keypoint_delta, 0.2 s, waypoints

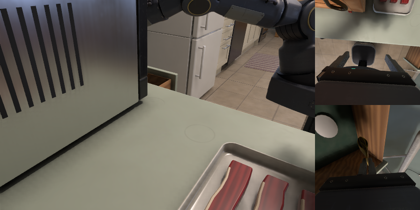R -241 322 893, -35 74 58, -63 -64 44, 5. L 348 76 317, 0 100 0, -82 0 57, 110. Camera 1130, 1 49 87, 100 -2 0

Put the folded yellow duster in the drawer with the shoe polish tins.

R498544502501503496495497500 L500500500499500500499500500
